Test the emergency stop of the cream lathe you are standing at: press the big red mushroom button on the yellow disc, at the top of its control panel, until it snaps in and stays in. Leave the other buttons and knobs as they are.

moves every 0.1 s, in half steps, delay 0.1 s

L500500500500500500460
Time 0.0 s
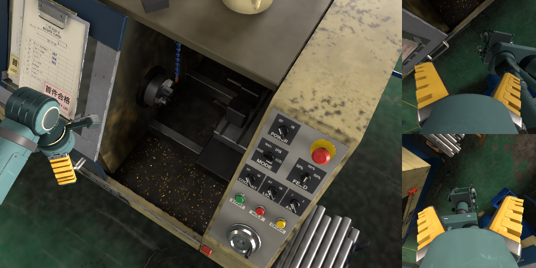C564 R555714198500600500523500403087e479669159 L433683329500600500522500403087e401658255

L512496506500500500460
L534488515502500499460
L558480524503500498500
L579472531505500496500
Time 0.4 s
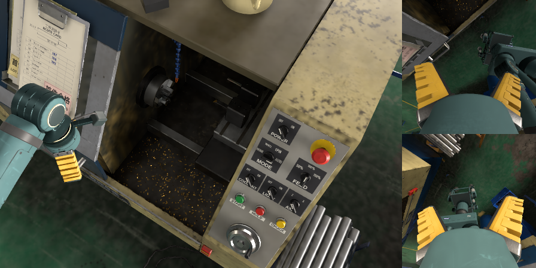C564 R555714198500600500523500403087e479669159 L439680332501600501523501403079e402658259

L593468530507500492460
L603466527508500491460
L607464519512500489460
L611464514513500488460
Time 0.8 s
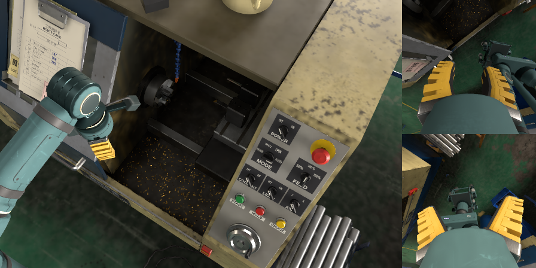C564 R555714198500600500523500403087e479669159 L460673337506600507523505403041e408658274

L609466505513500485460
L609466498515500483500
L610466489518500484500
L609468482519500483500
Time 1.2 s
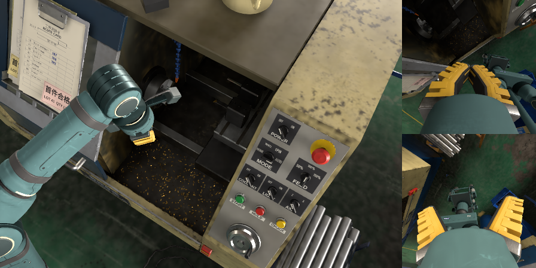C564 R555714198500600500523500403087e479669159 L483666337516597517524513404000e415662288

L608470473520500480500
L607470466520502480500
L608472460521502479500
L607474456523500477500e560520522
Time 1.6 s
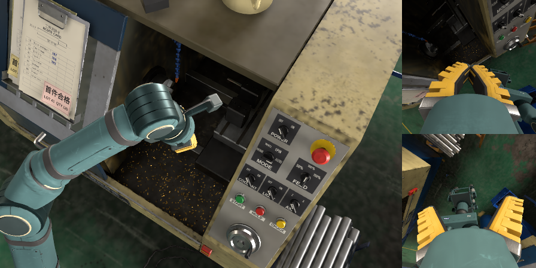C564 R555714198500600500523500403087e479669159 L505660330529591530526523406000e426666297

L604476451525500476500
L601478448526500475500
L599482445526500475500
L602484442528500474500
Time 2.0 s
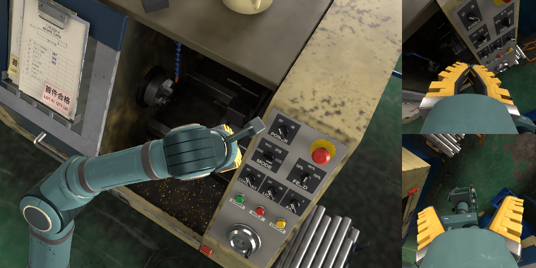C564 R555714198500600500523500403087e479669159 L526655320543578545531534411000e438669297

L603488444528502474500
L606492447529502473500
L601496458528500474500
L597500469528500474500
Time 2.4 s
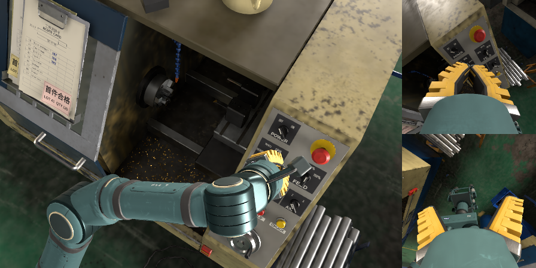C564 R555714198500600500523500403087e479669159 L548653309556559558538544419000e451672293

L583504484523500477500e546522490
L563508500519502483500e534520499
L539506508512502489500e518512504
hold
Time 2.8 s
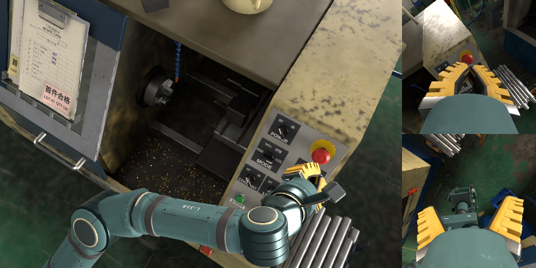C564 R555714198500600500523500403087e479669159 L561655308563543565544549425000e459676291

L503500500503500498500
hold
hold
L509514516
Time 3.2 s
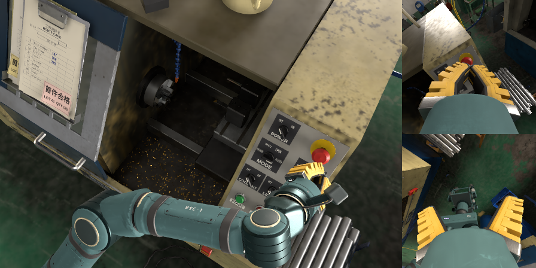C564 R555714198500600500523500403087e479669159 L562655308563542565544550425000e459676292

L522534536
L532548551
L534552555
L527542545
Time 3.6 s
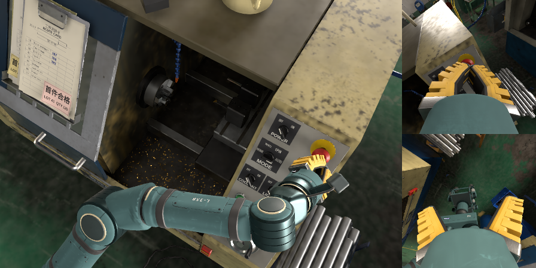C564 R555714198500600500523500403087e479669159 L568663317563542565544550425000e461679295

L520530533
L513518523
L511514517
L508512517
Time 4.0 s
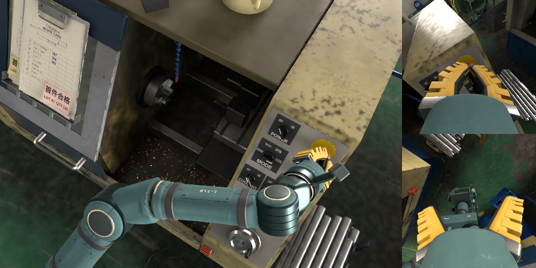C564 R554714198500600500523500403087e479669159 L571668322563542565544550425000e463681297

L507510512
L507510512
hold
hold
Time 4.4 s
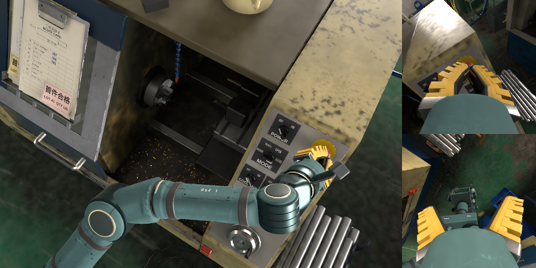C564 R554714197500600500523500403087e479669159 L571668322563541565544550425000e463681298

L494496495
L481482475498500501540
L466464453499500498540
L457452437500500500540
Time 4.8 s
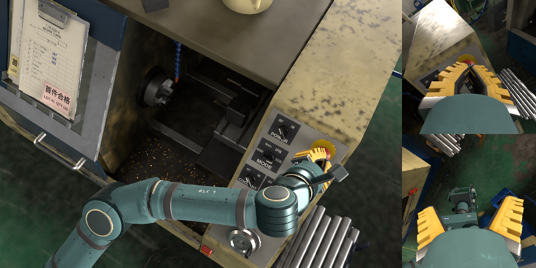C564 R555714198500600500523500403087e479669159 L567665318563542565545549425000e460678296

L456454436500500500540e476478485
L461460442500500500540
L469468459500500500540
L476474468498500501540
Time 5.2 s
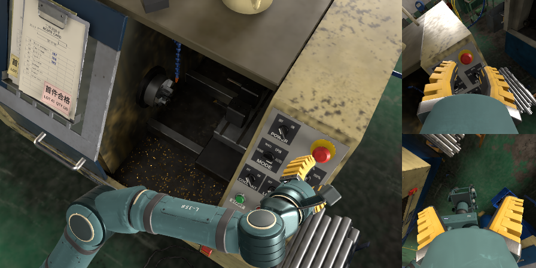C564 R555714198500600500523500403087e479669159 L559656306563542565544549425058e455674293

L487486482498500501528
hold
hold
hold
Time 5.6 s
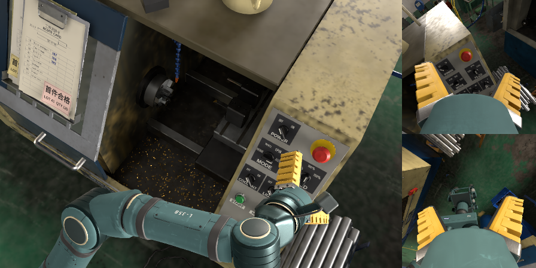C564 R555714198500600500523500403087e479669159 L557654304563542565544549425087e454673292

hold
L502500499
hold
hold
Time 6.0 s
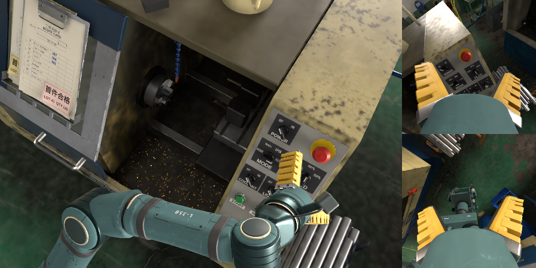C564 R555714198500600500523500403087e479669159 L558654304563542565544549425087e455673292

hold
hold
hold
hold
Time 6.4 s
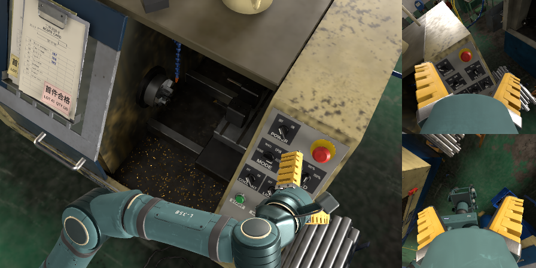C564 R555714198500600500523500403087e479669159 L557654304563542565544549425087e455673292

hold
hold
hold
hold
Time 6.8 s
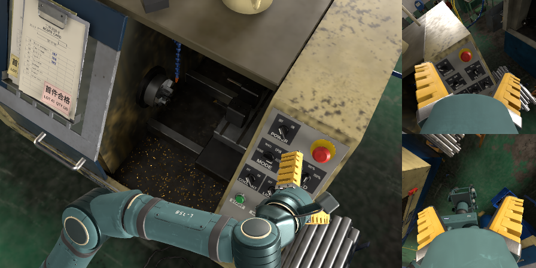C564 R555714198500600500523500403087e479669159 L557654304563542565544549425087e455673292

done
